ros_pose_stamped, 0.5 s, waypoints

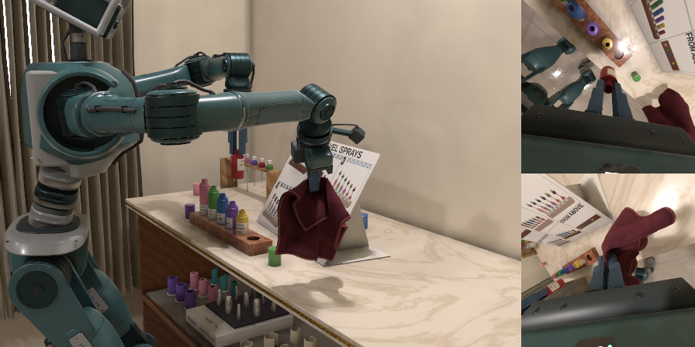R 511 -267 231, 15 51 -85, 1 -86 -51, 5. L 399 10 265, -1 -2 -100, 77 -64 0, 15. Base. Camera 142 -1433 497, 21 96 -20, 98 -21 0
right_pose: {position: {x: 0.5115, y: -0.2668, z: 0.2315}, orientation: {x: -0.961, y: 0.016, z: -0.074, w: 0.264}}
right_gripper: {position: 0.0047}
left_pose: {position: {x: 0.3985, y: 0.0099, z: 0.2650}, orientation: {x: 0.906, y: 0.422, z: -0.008, w: 0.005}}
left_gripper: {position: 0.0150}
base: {forward: 0.0000, left: 0.0000, turn_left: 0.000}

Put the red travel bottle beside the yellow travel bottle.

right_pose: {position: {x: 0.6195, y: -0.2679, z: 0.1445}, orientation: {x: -0.999, y: -0.012, z: -0.041, w: 0.026}}
right_gripper: {position: 0.0000}
left_pose: {position: {x: 0.4189, y: 0.0010, z: 0.2282}, orientation: {x: 0.583, y: 0.813, z: -0.009, w: 0.002}}
left_gripper: {position: 0.0000}
base: {forward: 0.0001, left: 0.0000, turn_left: 0.000}
